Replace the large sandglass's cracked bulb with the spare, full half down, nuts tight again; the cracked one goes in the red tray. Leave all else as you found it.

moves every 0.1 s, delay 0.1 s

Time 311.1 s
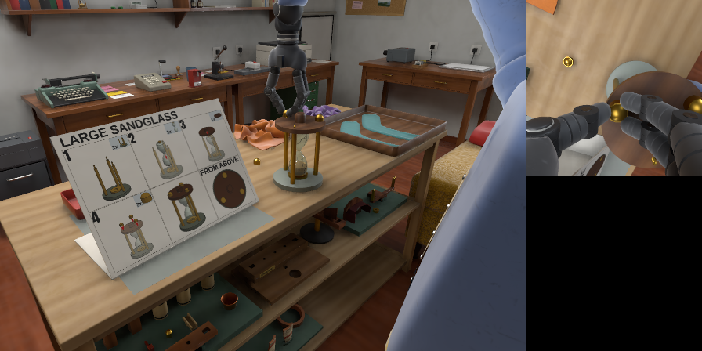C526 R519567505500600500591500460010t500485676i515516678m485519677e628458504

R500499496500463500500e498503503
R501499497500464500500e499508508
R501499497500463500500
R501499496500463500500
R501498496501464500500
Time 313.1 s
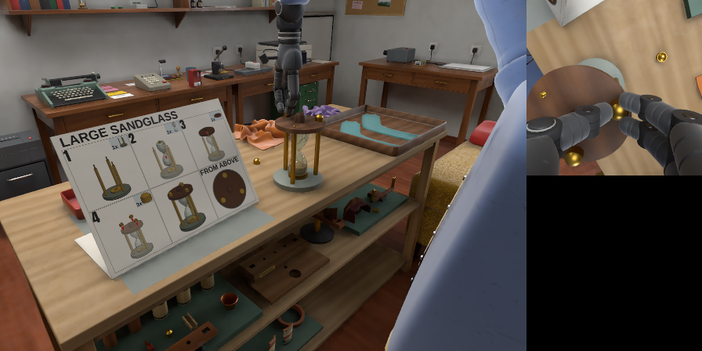C526 R519566503500600500474500597007t500487676i515515677m485517677e629456502

R499500499t500501499i500499500
R499501499t500500499i500501500
Rt500498500i500502500m500502500
R500501499t500497500i500504500m500504500
Rt500496500i500505500m500506500
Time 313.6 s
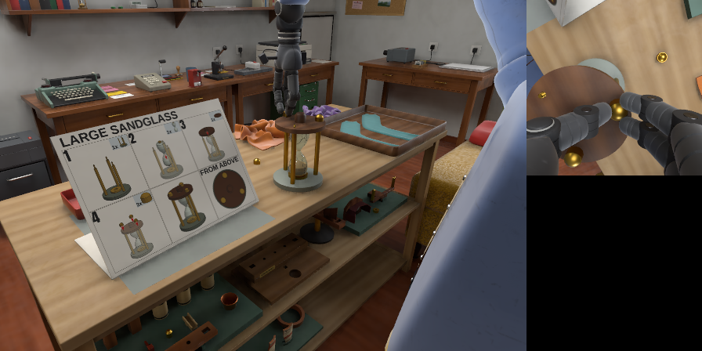C526 R519566503500600500474501597009t500485675i515516677m485517676e629456502

R500502499t500492500i500506500m500508501
R500501498t500491501
R500500498t500494501m500501501
R500500498t500498501i500501501m500498501
hold
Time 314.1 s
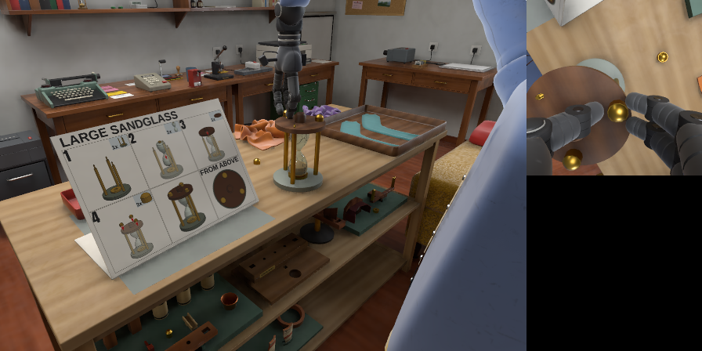C526 R519567503500600500475501597026t500476676i515522677m485525677e629457502

Rt500501500
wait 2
Rt500505500i500494500m500495500
hold
Rt500505500i500494500m500495500
Rt500505500i500494500m500499500
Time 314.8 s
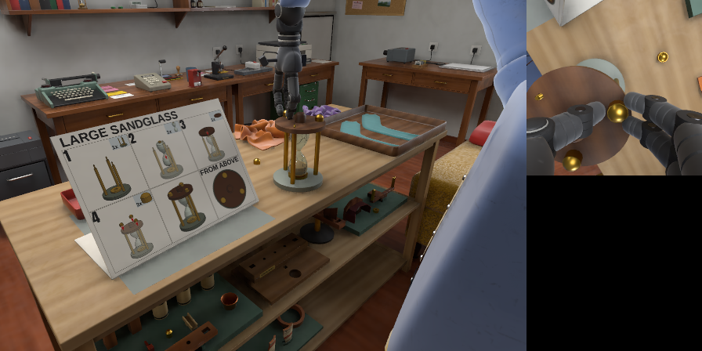C526 R519568503500600500475500597018t500479676i515519678m485520678e629457502

Rt500505500i500499499
Rt500502499i500497498m500497499
Rt500504497i500495497m500494498
Rt500505497i500493498m500493498
Rt500506498
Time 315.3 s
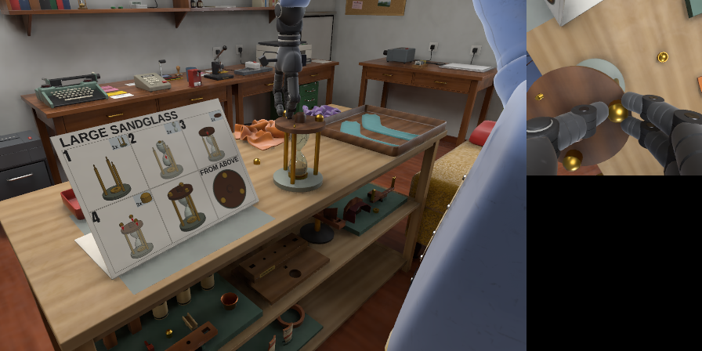C526 R519568503500600500475500597014t500482676i515517678m485519678e629457502

hold
Rt500506498
Ri500494498
Rm500494498
Rt500507498
R500497498
R500496498i500493498
Rt500507497m500493498
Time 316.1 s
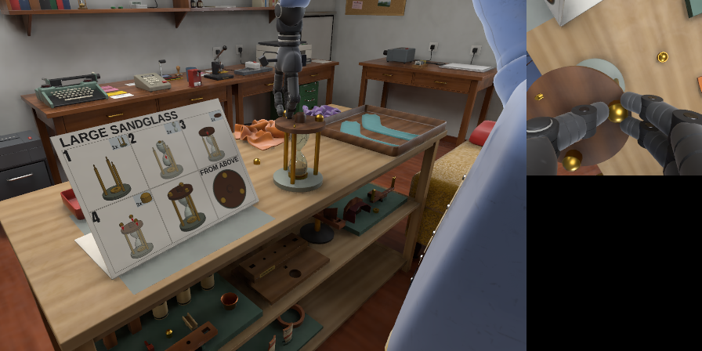C526 R519568503500600500475500597012t500483676i515516678m485518678e629457502

R500497499
R500496499i500493497
hold
Rt500508497i500493497
hold
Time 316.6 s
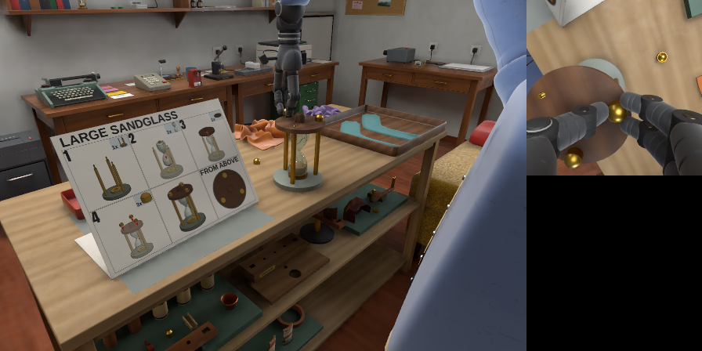C526 R519566503500600500475500597012t500482676i515516678m485517678e629456502

Rm500493497
hold
R500495498
R499491498
R499486500500502500500
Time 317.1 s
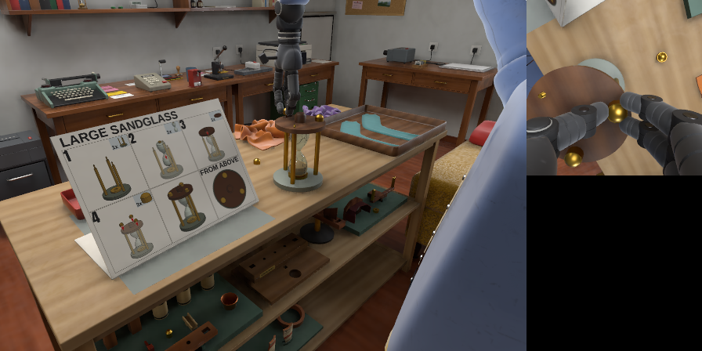C526 R519565503500600500475500597012t500482676i515516678m485517678e629456502

R499484503500506500500
R498485508500513500500
R496490513500521500500
R494495519500528499500
R494498524501533499500
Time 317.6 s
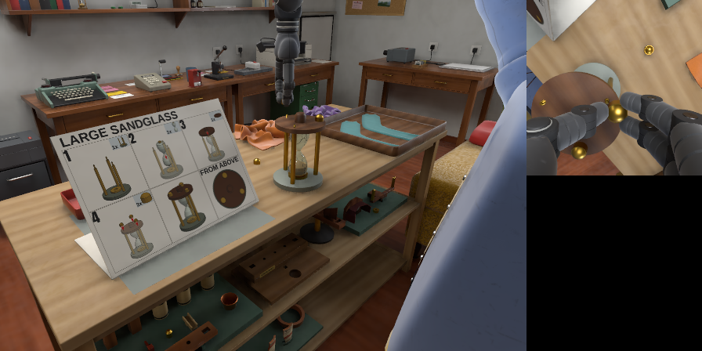C526 R518559508500600499499501600012t500482676i515516678m485517678e629455501

R494501527501536500500e491510510
R495505529501537500500
R497510530501538500500
R497513528501537500500
R498515524501537500500e494519515
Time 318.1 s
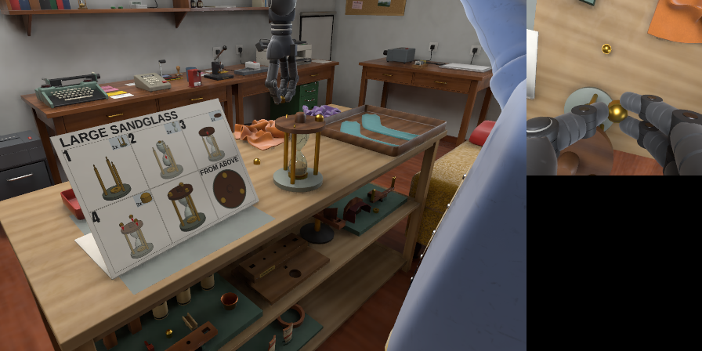C526 R515563524500600499562501578012t500482676i515516678m485517678e625461507

R498516519501537500500
R498518516501537500500
R498521514501537500500e496521516
R498526513501538500500
R497531511501538500500
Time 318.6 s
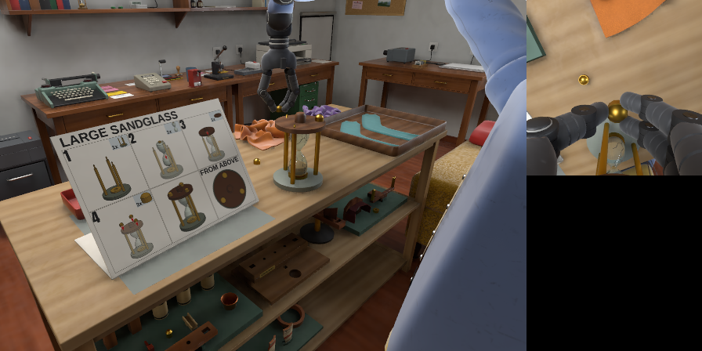C526 R514574534500600500598500520012t500482676i515516678m485517678e622471515

R498536508500537500500e496529519
R499539504500537501500
R500541501501537501500
R501542499501535500500e498530517
R501539499500530500500
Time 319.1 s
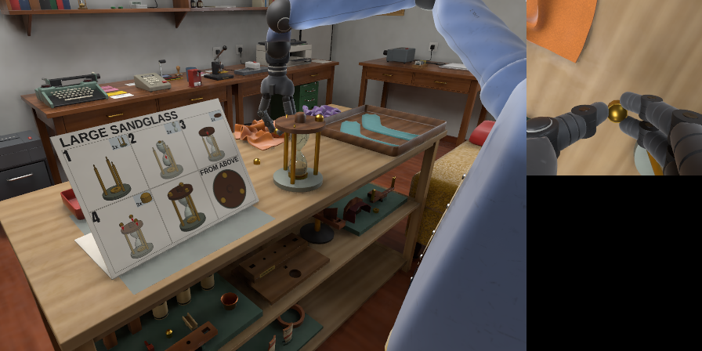C526 R513595538500600500588500453012t500482676i515516678m485517678e620486524

R501534499500524500500
R501526500501518500500
R500518499501513501500
R500510499500508501500
R500504499
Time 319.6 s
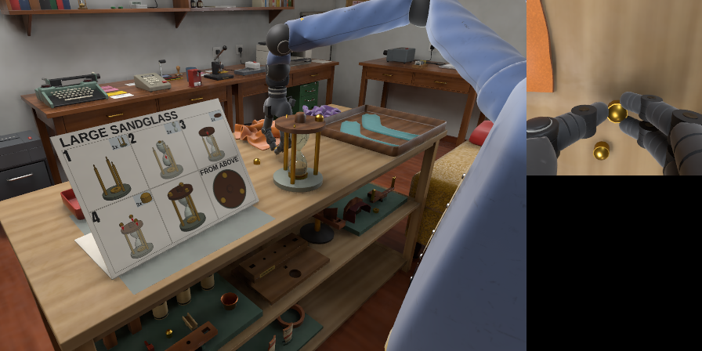C526 R514611538500600500565500424012t500482676i515516678m485517678e619497530

hold
R500498499
hold
R500499499
R500500499
R499502499
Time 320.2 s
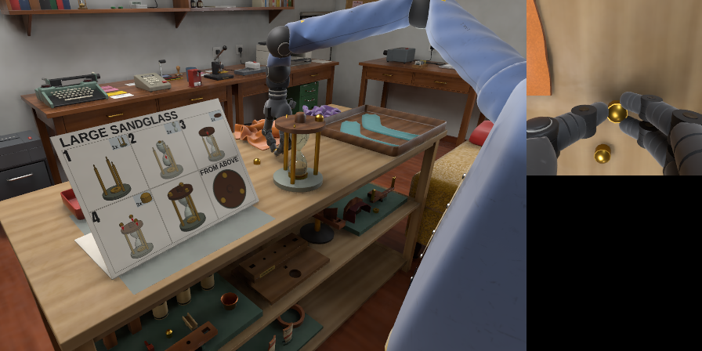C526 R514612538500600500564500424012t500482676i515516678m485517678e620499530

R500504499t500509496i500494498m500494498
R500505499e497502500
R500505499
R500503498
R500502498
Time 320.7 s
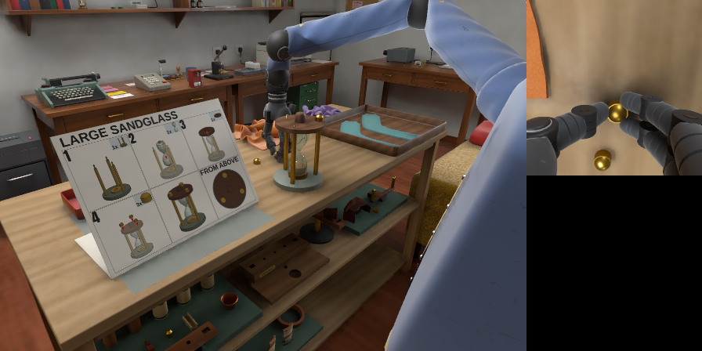C526 R514615538500600500564500424012t500483676i515516678m485517678e619499530

R500501499
R500500499
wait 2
Rt500506497i500495498m500495498
Rt500502499i500498499m500498499
Rt500499500i500501500m500501500
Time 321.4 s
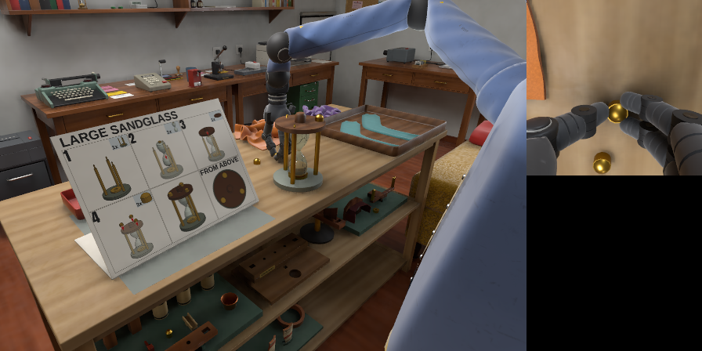C526 R514616538500600500564500424012t500482676i515516678m485518678e619500531

Rt500498500i500502500m500502500
Rt500497500i500503500m500503500
Rt500496500i500504500m500504500
Rt500495500i500507500m500506500
Ri500505500m500504500
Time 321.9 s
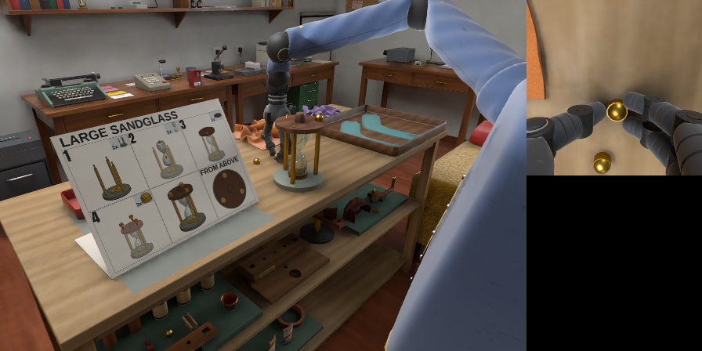C526 R514616538500600500564500424021t500478676i515520678m485522678e619500531

Rt500497501m500502500
hold
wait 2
R500493498
R500486498
R500477498
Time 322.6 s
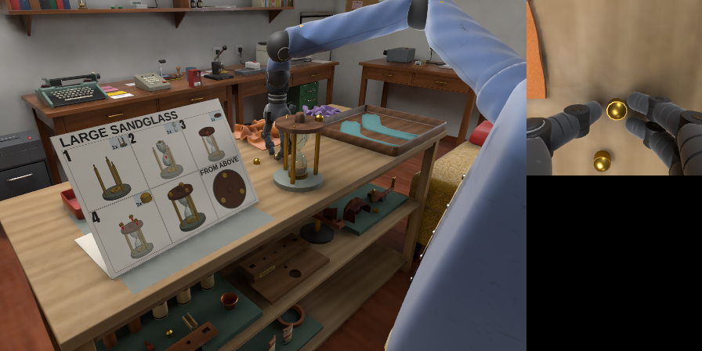C526 R514614538500600500564500424028t500474677i515524678m485525678e619500531

R500470499500501500500
R501462498500506500500e503482492
R503458498500512499500e502470485
R505455497500517499500e504470484
R506454496500520500500e505470483
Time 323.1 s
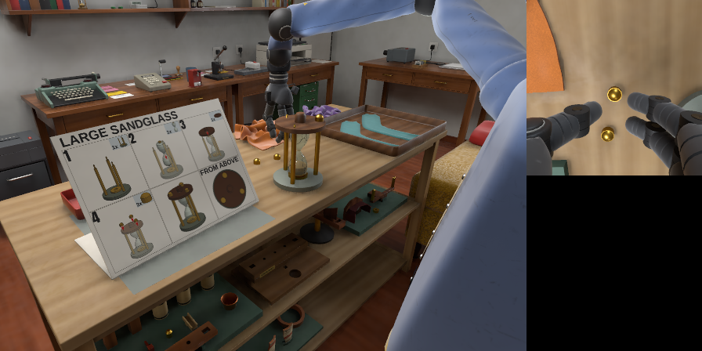C526 R515596538499600500555500416028t500474677i515524678m485525678e621490526

R506456496500522500500e505471483
R506457495500522499500e504473484
R509459491500519499500e506471481
R511460486500516499500
R514460481500515500500e514477483
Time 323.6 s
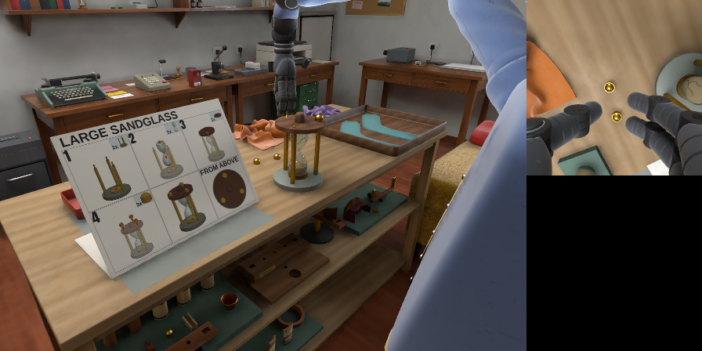C526 R519574535500600500520500402028t500474677i515524678m485525678e626473516

R517464479500516500500e517473480
R519469475500518499500
R520476471500519499500e520490491
R521486467499520499500e523490490
R523494463499521500500e524489489
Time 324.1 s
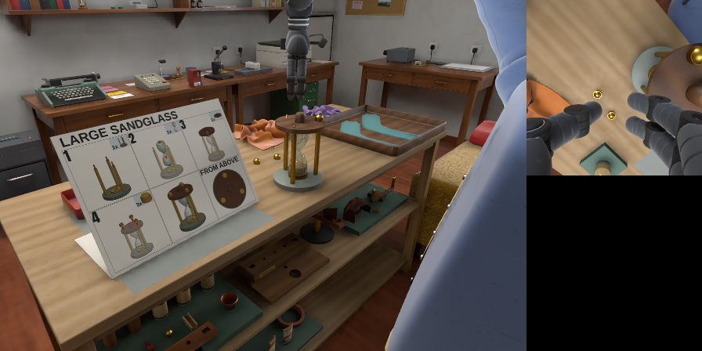C526 R528558522499600501487501401028t500474677i515524678m485525678e637462508

R524497460500521500500
R523498461499519500500e523502500
R518498465499516499500
R513499469499513499500
R509504475499509499500
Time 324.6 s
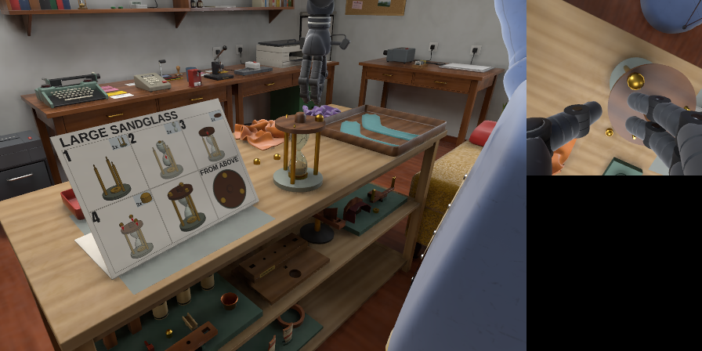C526 R540557503500600501454501411028t500474677i515524678m485525678e649459504

R506509481499506500500
R504510488499503500500
R503508492499501500500
R501504495
hold
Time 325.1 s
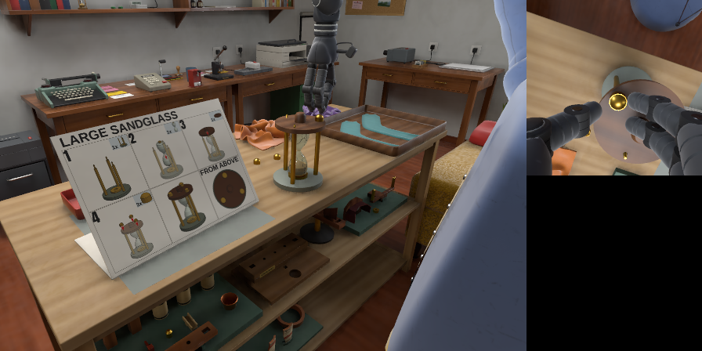C526 R543561496500600500447500415028t500474677i515524678m485525678e652461506

hold
hold
R501501499
R501503499e501501501
R500506499
R500507498
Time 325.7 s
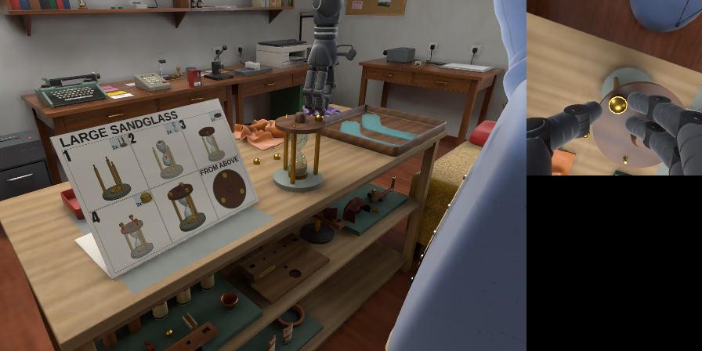C526 R543563496500600500447500415028t500474677i515524678m485525678e652462506

R500509498500501500500
R500508499
R500506499
R501503499
R501501498
